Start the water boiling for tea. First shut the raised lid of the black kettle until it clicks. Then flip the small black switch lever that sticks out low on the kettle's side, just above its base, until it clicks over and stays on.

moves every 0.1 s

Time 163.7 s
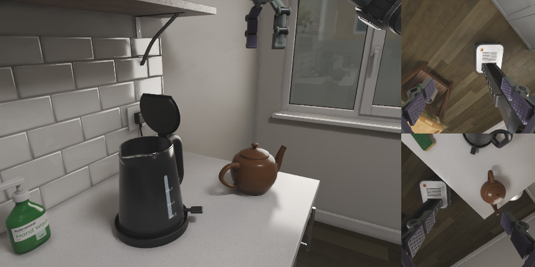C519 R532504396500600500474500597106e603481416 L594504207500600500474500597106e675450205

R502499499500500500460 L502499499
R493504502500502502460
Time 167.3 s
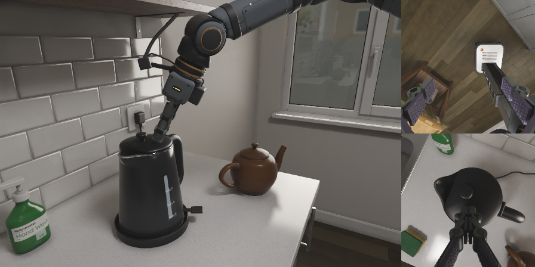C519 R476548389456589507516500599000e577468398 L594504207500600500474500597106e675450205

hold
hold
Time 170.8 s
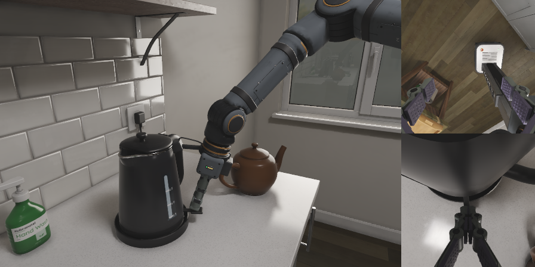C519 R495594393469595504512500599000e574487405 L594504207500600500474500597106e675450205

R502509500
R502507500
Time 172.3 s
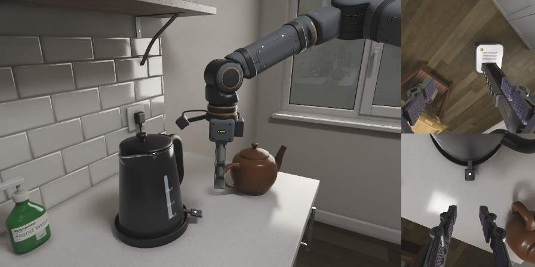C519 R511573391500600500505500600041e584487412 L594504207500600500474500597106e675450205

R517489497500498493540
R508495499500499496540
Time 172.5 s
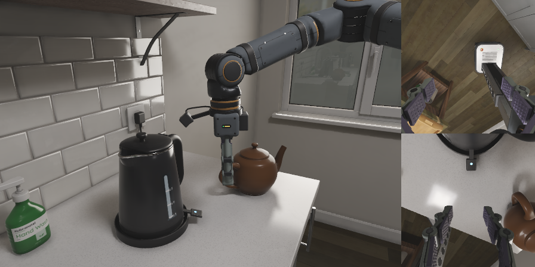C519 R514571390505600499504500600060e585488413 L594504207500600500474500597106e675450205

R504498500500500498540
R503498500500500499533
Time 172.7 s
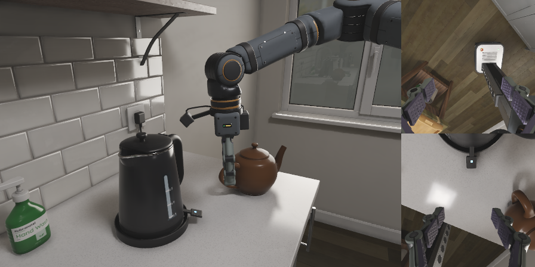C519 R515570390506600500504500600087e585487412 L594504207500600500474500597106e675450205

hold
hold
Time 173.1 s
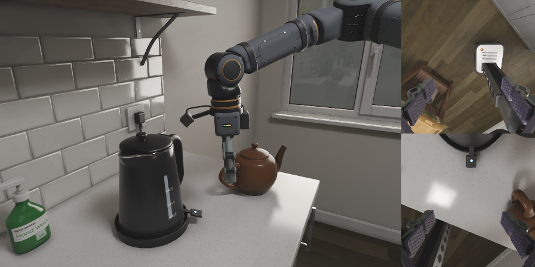C519 R515570390506600500504500600106e585487412 L594504207500600500474500597106e675450205

hold
hold
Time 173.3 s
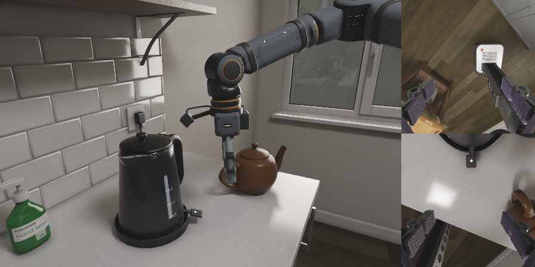C519 R515570390506600500504500600106e585487412 L594504207500600500474500597106e675450205

hold
hold
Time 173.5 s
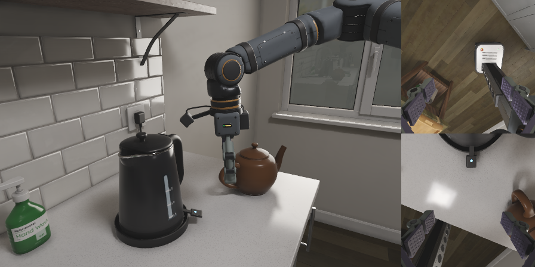C519 R515570390506600500504500600106e585487412 L594504207500600500474500597106e675450205

hold
hold
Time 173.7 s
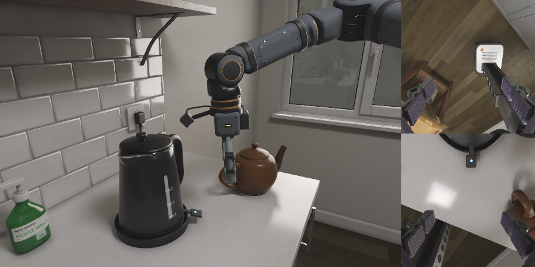C519 R515570390506600500504500600106e585487412 L594504207500600500474500597106e675450205

done
